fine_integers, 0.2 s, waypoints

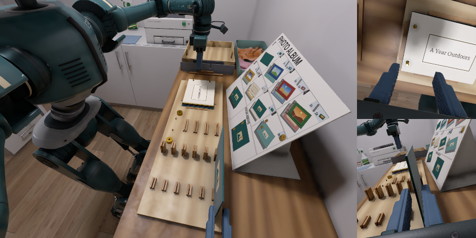R 530 -281 944, 0 100 0, 100 0 0, 16. L 425 294 983, 0 0 -100, 0 -100 0, 50. Base. Camera 476 -388 1316, -15 69 -71, 98 20 -2
52967,-28073,94390,-12069,-12096,-12061,1644,42524,29379,98320,31385,12,70,4961,0,0,0

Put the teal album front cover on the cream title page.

52895,-26494,93291,-12074,-12102,-12073,1644,42510,29376,98325,31385,11,71,4961,15,-6,-2
